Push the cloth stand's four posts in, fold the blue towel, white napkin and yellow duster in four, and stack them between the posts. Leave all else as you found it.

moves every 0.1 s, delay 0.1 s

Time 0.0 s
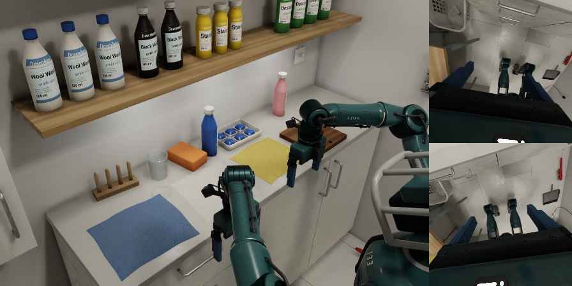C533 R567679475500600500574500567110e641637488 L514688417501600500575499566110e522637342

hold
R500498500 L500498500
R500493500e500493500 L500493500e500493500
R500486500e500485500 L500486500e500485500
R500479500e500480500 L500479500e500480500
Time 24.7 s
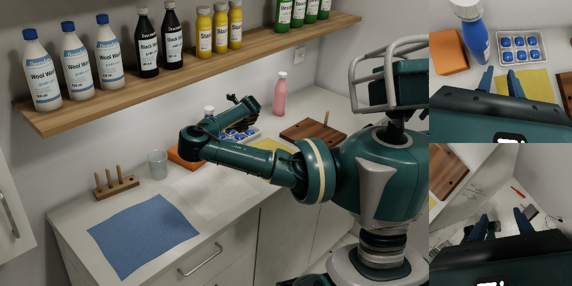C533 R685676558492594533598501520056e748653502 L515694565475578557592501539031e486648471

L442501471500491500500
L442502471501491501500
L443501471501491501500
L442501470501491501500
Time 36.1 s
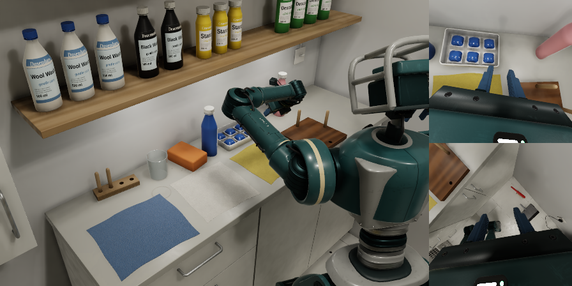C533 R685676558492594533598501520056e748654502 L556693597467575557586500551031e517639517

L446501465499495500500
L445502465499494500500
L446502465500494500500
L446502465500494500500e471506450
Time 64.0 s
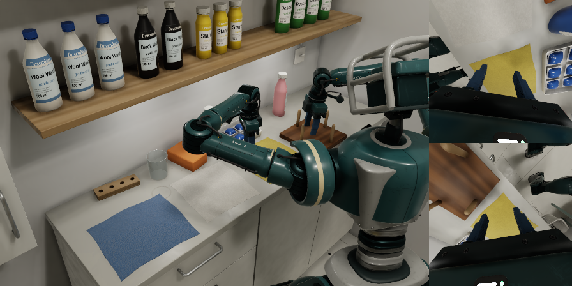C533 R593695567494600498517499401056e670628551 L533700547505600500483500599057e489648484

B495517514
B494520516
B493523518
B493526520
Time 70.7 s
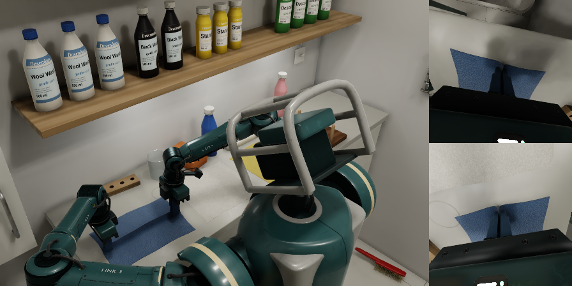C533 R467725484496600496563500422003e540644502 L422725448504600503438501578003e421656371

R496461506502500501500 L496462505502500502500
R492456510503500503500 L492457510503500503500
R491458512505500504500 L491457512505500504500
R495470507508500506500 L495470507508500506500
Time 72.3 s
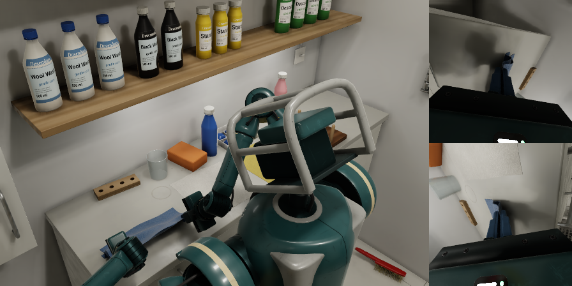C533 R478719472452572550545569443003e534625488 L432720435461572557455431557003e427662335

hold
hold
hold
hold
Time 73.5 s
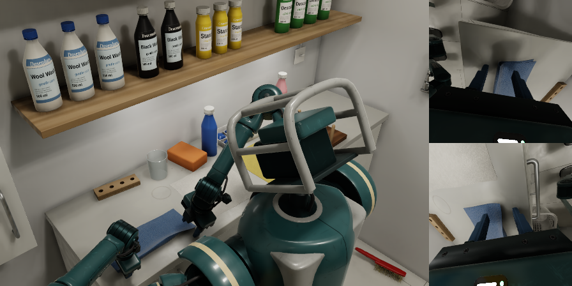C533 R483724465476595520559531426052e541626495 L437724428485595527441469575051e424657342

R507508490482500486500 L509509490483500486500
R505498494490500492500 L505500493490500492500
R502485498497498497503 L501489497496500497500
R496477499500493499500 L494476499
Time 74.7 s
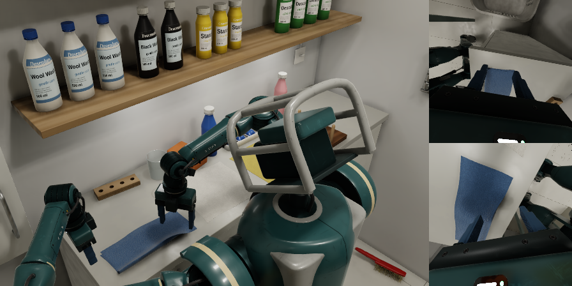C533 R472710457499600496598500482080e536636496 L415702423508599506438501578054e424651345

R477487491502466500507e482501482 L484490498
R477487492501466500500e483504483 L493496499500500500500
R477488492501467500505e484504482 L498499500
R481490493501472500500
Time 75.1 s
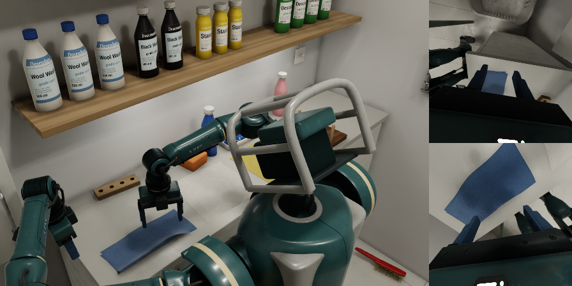C533 R462704453501600498594500533095e528637488 L407697422510599506438501578054e423649346

R485491494501478500500
R492495498501487501500
hold
hold
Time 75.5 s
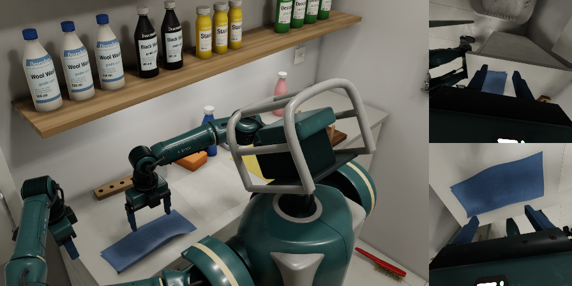C533 R455700450500600500578500563100e523638483 L407697422509599506438501578054e423649346

R500500500
R500501500
R501506499
R503514497500499500500
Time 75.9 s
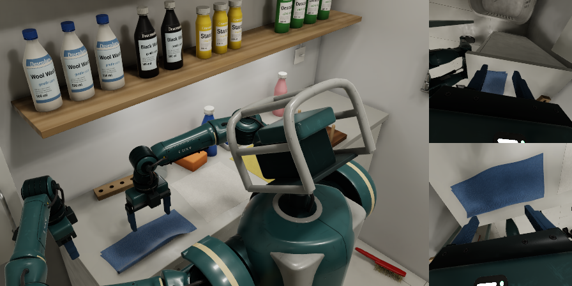C533 R455701450500600500578500562100e523638483 L407697422509599506438501578054e423649346

R505526494500497500500
R507536493500496500500
R507540493500496500500
R506538495500497500500
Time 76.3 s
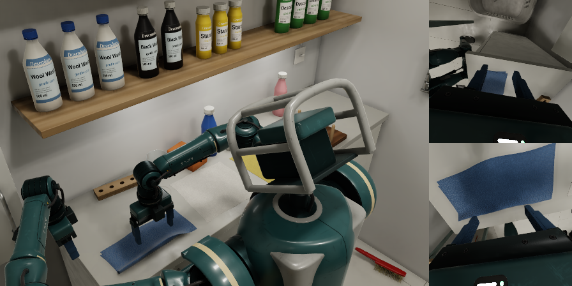C533 R458716447500600500575500566100e522645484 L407697422509599506438501578054e423649346

R503531497
R501525499
R500516500
R501514501
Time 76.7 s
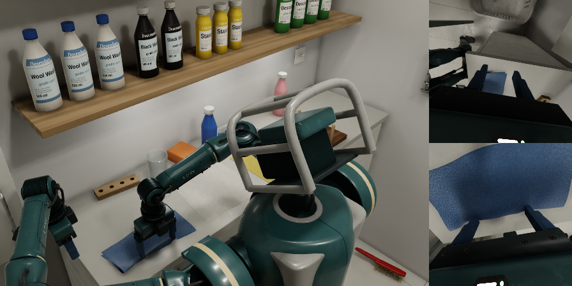C533 R459725446500600500574500567100e522650484 L407697422509599506438501578054e423649346

R499508500
hold
R500505501
hold
hold
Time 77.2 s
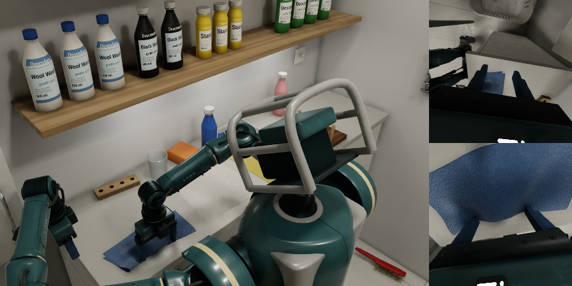C533 R459727447500600500574500567100e521651484 L407697422509599506438501578054e423649346

R500505500500500499490
R500505500500500499490
R500504500500500499490
hold
R501504501500500499490
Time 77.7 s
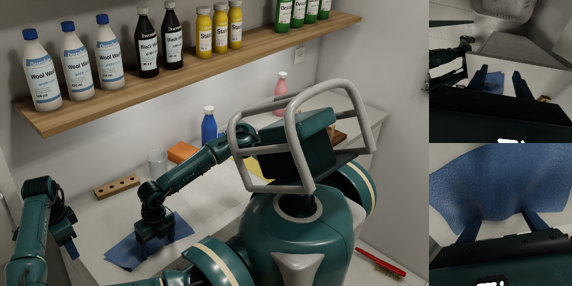C533 R458727446500600500574500567088e521651484 L407697422509599506438501578054e423649346

R501504501500500499490
R501504501500500499490
R501504501500500499490
R501504500500500499490
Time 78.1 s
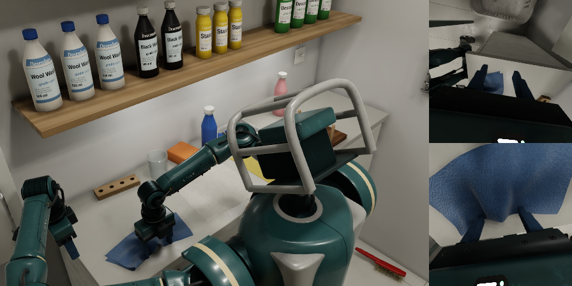C533 R459727447500600499574500567070e521651484 L407697422509599506438501578054e423649346

R501504500500500499490
R500504501500500499490
R501504501500500499490
R501504500500500500490
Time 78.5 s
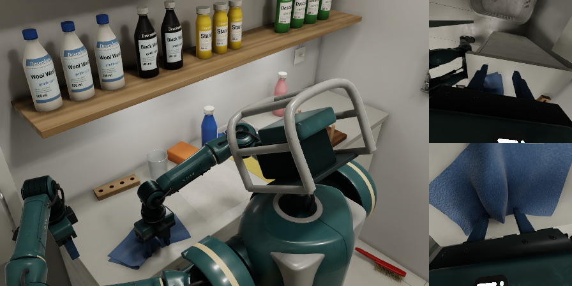C533 R458727447500600499574500567052e521651484 L407697422509599506438501578054e423649346

R501504500500500500490
R500504501500500499490
R500504500500500499490
R501504499500500499490
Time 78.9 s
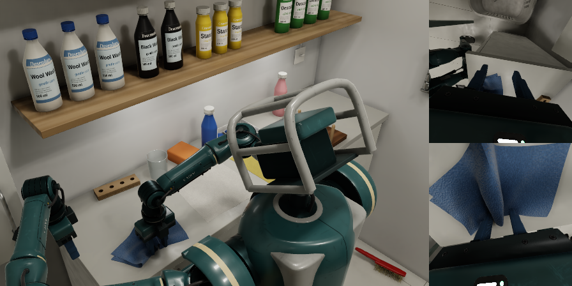C533 R459727447500600500574500567033e521651484 L407697422509599506438501578054e423649346

R501499500500500499490
R501494501500500499495
R500488500500500500490
R499483501500500500517
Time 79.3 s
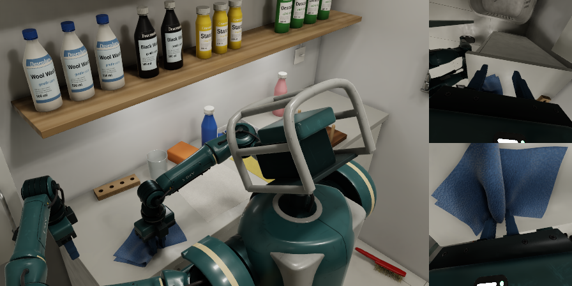C533 R459726447501600500574500567019e521651484 L407697422509599506438501578054e423649346

R496478505
R490474511500500500540
R485471516500500500532
R484472518500500500531
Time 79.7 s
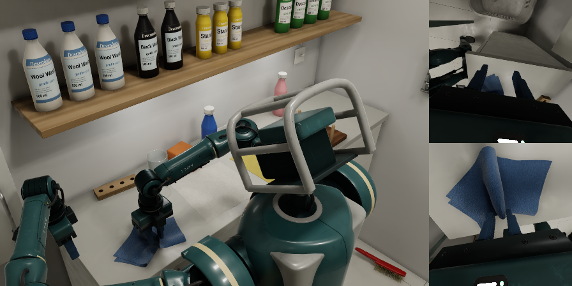C533 R457716449500600500574500567030e522647484 L407697422509599506438501578054e423649346

R486479515
R490486510
R495493505
hold
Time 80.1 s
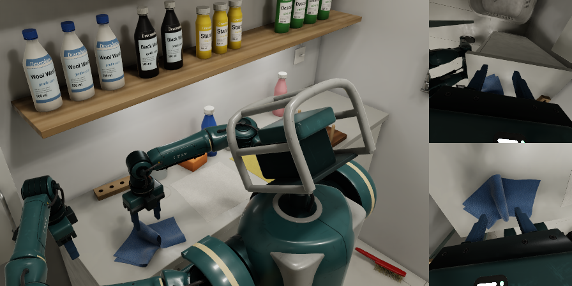C533 R451707455501600500574500567061e521644482 L407697422509599506438501578054e423649346

R500500501500500500500
hold
R500502500
R500509499502498502500
R501516499504496504500
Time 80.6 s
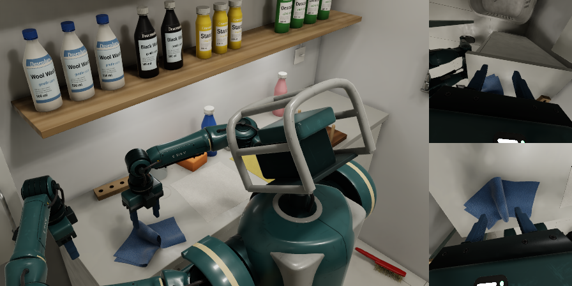C533 R450708456499600501573500568061e521644482 L407697422509599506438501578054e423649346

R501523500505496505500e502502504
R500526501504496504500e501503502
R499525501502498502500e499510501
R499523500e498512500
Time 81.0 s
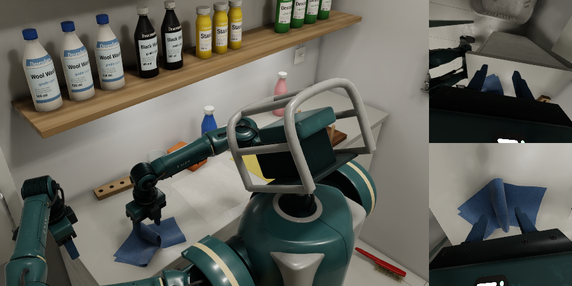C533 R450718456494600506570500572061e521647483 L407697422509599506438501578054e423649346

R499519501
R499514501
hold
R500502500
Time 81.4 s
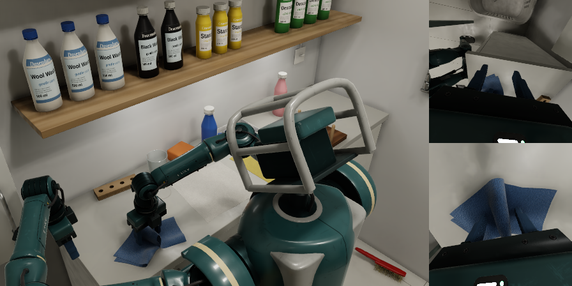C533 R450724456494600506570500572061e520650483 L407697422509599506438501578054e423649346

R500500500500500501460
R500500500500500501460
R500500501500500500460
R500500500500500500460
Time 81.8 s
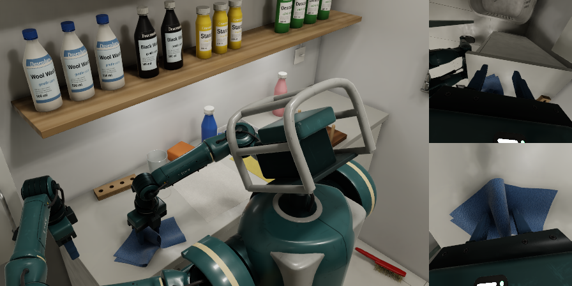C533 R450725456493600506570500572039e521650483 L407697422509599506438501578054e423649346

R500500499500500500461
R500500500
hold
hold
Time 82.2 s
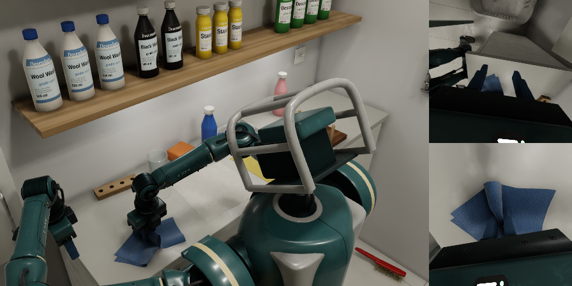C533 R450725456493600506570500572008e521650483 L407697422509599506438501578054e423649346

hold
hold
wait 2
R500494500502500501500
R500485500504500503500
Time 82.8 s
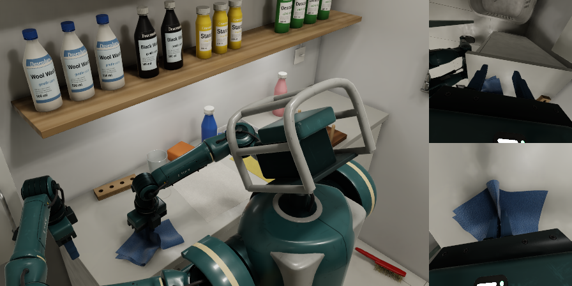C533 R450724456493600506570500572004e521650483 L407697422509599506438501578054e423649346

R500474500506500506500
R500466500507500508500
R500459500508500509500
R500455499508500508500
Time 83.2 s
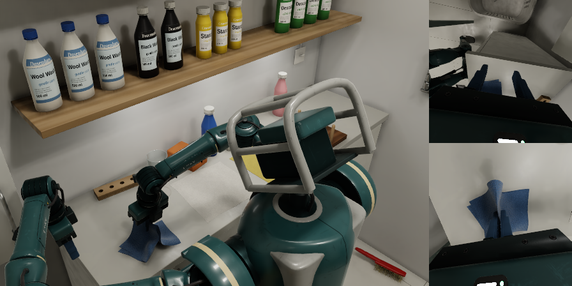C533 R450710456482597518570500572004e524638484 L407697422509599506438501578054e423649346

R500454499507500506500
R500457500505500505500
R500466500504500504500
R500478500
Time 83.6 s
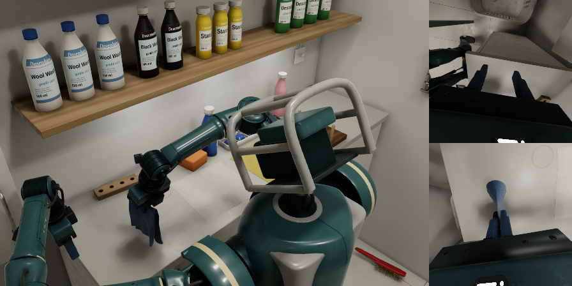C533 R450693456474593525570500572004e527629483 L407697422509599506438501578054e423649346

R499491500501500501500
hold
R500500500
hold
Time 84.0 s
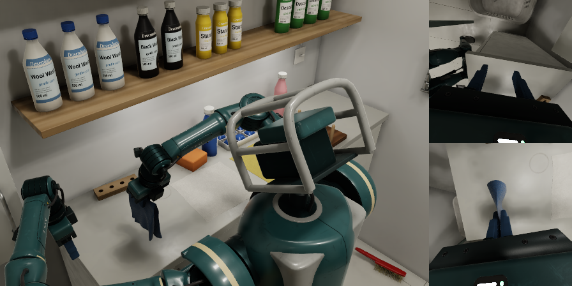C533 R450689456473593527570500572004e528626482 L407697422509599506438501578054e423649346

hold
hold
hold
B500497500
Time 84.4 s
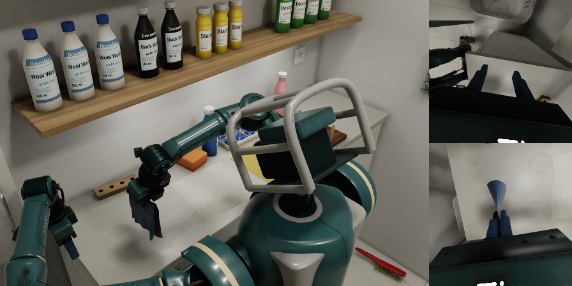C533 R450689456473593527570500572004e528626482 L407697422509599506438501578054e423649346

B500493500
B500489500
B499485500
B499482500
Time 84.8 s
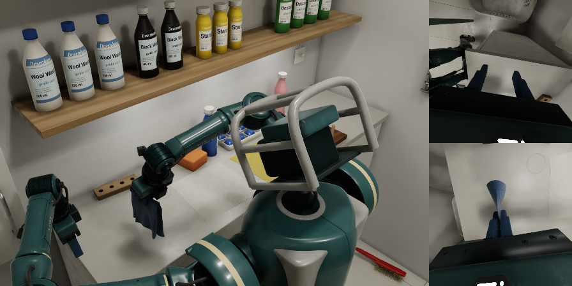C533 R453689458473593527570500572004e530626484 L409697424509599506438501578054e425649348

B499479500
B499475500
B499472501
B499470501
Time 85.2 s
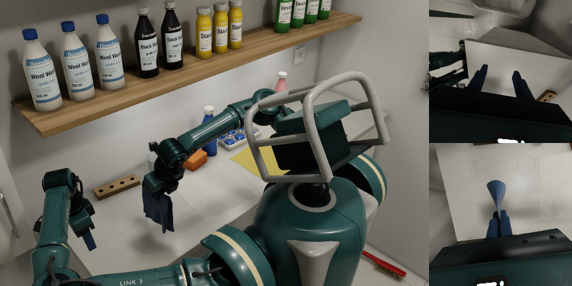C533 R462689465473593527570500572004e540626491 L418697431509599506438501578054e435649355

B499468500
B499465500
B499464500
B499463500
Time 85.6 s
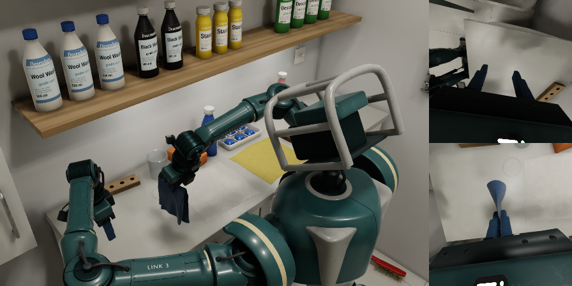C533 R473689475473593527570500572004e551626501 L430697441509599506438501578054e447649365

B498462500
B498462501
B499462501
B499463500
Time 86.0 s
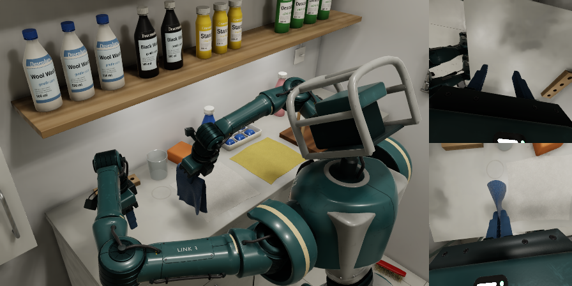C533 R485689484473593526570500572004e561626509 L441697449509599506438501578054e457649373

B499464500
B499464500
B499466500
B499468500
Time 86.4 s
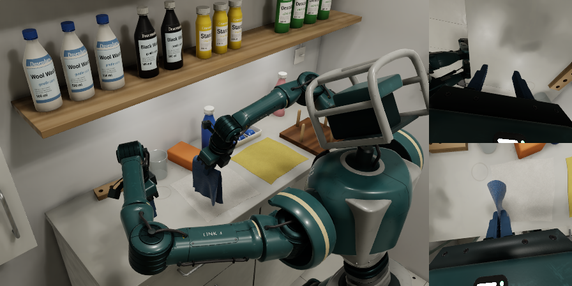C533 R498689495473593526570500572004e576626521 L455697461509599506438501578054e472649385

L499500500 B499471500
B499474501
B499477501
B499479500
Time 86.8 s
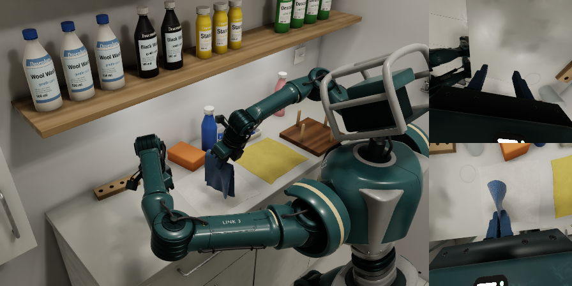C533 R506689502473593526569500572004e583626527 L463697467509599506437501578054e479649391

B499483500
B499487500
B500491500
B500495500
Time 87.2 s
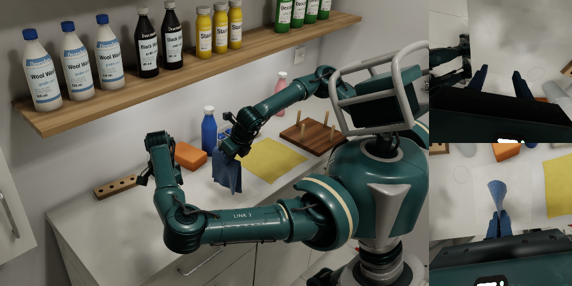C533 R512689506473593526569500572004e590626532 L469697472509599506437501578054e486649396

hold
hold
hold
hold
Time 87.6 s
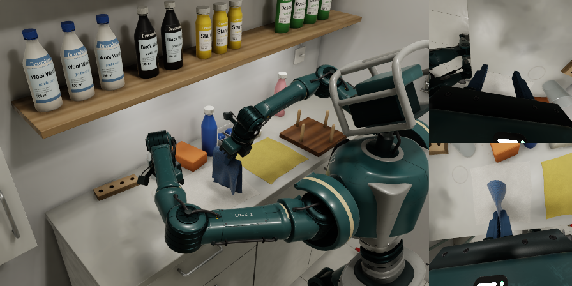C533 R512689506473593526569500572004e590626532 L469697472509599506437501578054e486649396

hold
hold
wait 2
R505498506500503500500 L503500508
R513496514500507500500 L507500518499501501500
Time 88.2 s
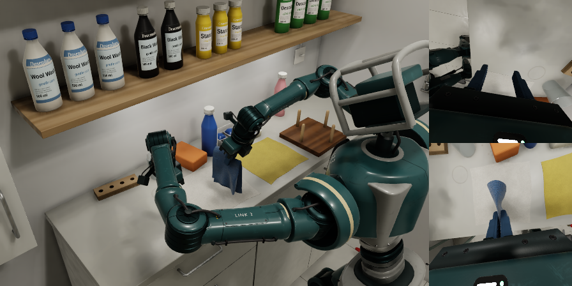C533 R512689506473593527570500572004e590626532 L469697472509599506437501578054e486649396

R524492526500514501500 L513500533
R533489537500520501500 L517500545499502502500
R539487543500523501500 L520500550498502503500
R542486546500525501500 L519500549498502503500
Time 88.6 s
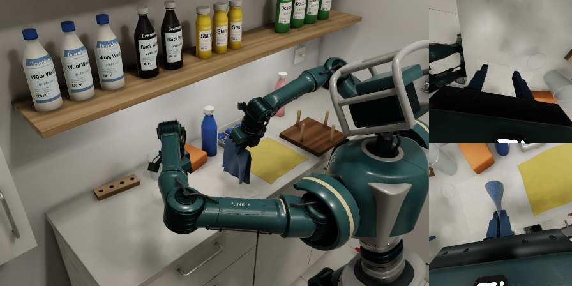C533 R524685519478592532584501554004e598622539 L475697488507600504439501579054e484647408

R544486548500526501500e538487519 L515500538
R544486546500526500500 L509500523500501501500e503494521
R544485546500527500500 L504499510
R544486546500526500500
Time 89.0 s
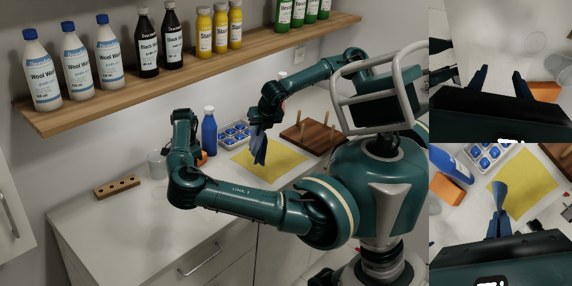C533 R545678542493592539599503513004e619616549 L481697502505600502441501581054e485644425

R544486547500526501500 L500500500
R543486545500526501500
R543486545501526500500e534498507
R543487545501525500500e532498505
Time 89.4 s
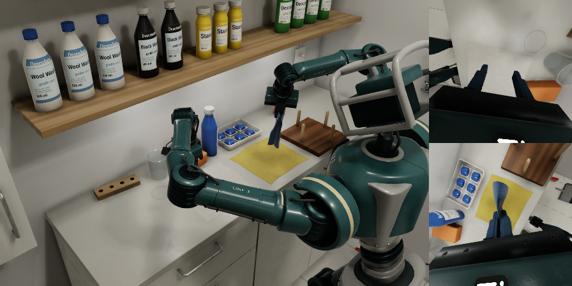C533 R564672563507592539596504473004e635616555 L481697502505600503441501581054e485644425

R542488544500523501500e531501505
R542491543500521501500
R542495541500518500500
R541498541501516500500
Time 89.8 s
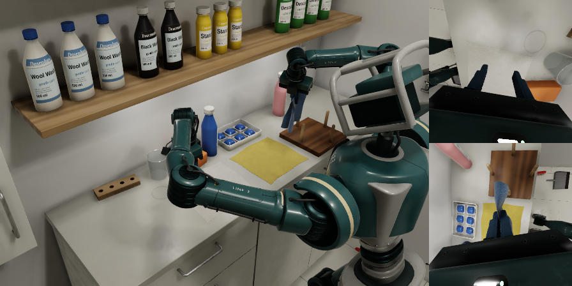C533 R583668582517592535583505445004e649618557 L481697502505600503441501581054e485644425

R540500540501514500500
R540501539500513500500e523508502
R537504536500512500500
R531508531500511500500
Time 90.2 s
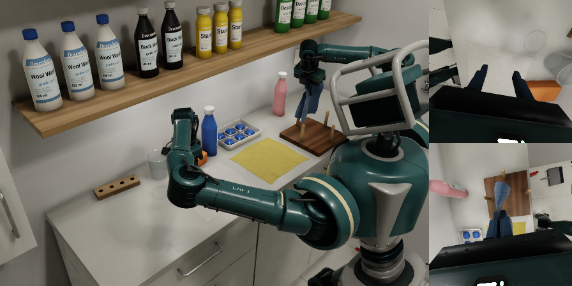C533 R598668597523592531572506431004e657621558 L481697502505600503441501581054e485644425

R522519523498507498500
R512527515497502496500
R506526509497500497500
R503520505498500498500
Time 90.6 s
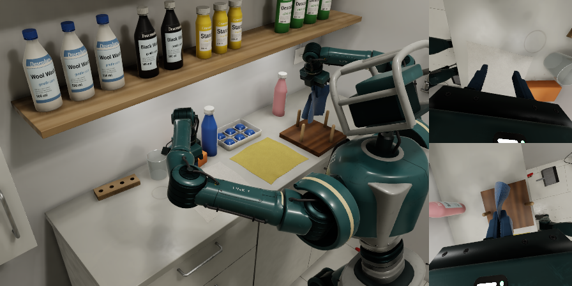C533 R607677606529592526566501425004e660626560 L481697502505600503441501581054e485644425

R502510502 L500500500
R500503500
hold
hold
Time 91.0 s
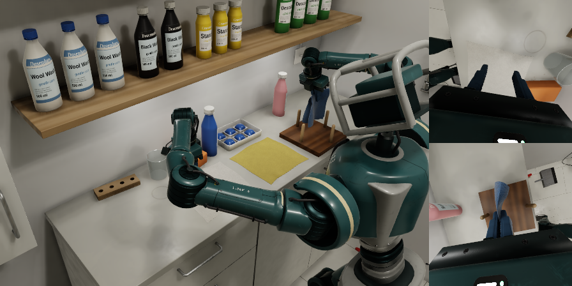C533 R607681607530592525566499425004e660628561 L481697502505600503441501581054e485644425

hold
hold
R500500500
L501500501
